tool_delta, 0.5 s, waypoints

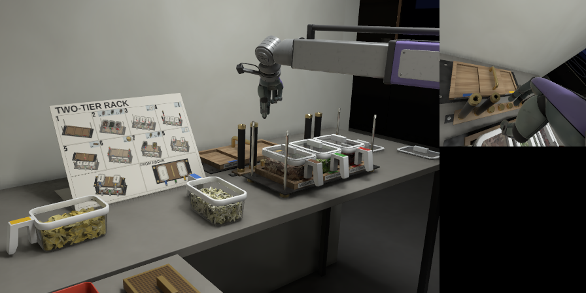R 147 262 1350, 2 100 1, 14 -1 99, 40, tips 15 20 122, 24 75 123, 7 75 122, -8 31 78, -18 32 70. Base. Camera 1274, 0 27 96, 100 0 0

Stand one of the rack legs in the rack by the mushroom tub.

R536532515501501464499t500500500i500500500m500500500r500499499l500500500
